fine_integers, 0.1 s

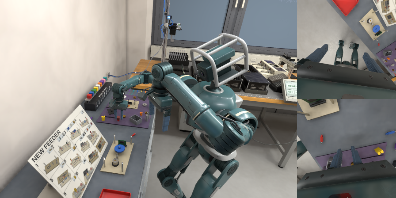R 437 -350 109, 0 0 -100, 84 -54 0, 29. L 403 105 381, 0 0 -100, 0 -100 0, 110. Base. Camera 721 656 824, -39 -79 -48, -91 41 5
43749,-34990,10854,27558,15057,2,2872,40335,10478,38111,31406,21,1,11000,0,0,0

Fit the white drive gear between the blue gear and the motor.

42280,-39624,10633,27557,15044,-40,2872,40333,10472,38113,31414,21,8,11000,16,4,-5
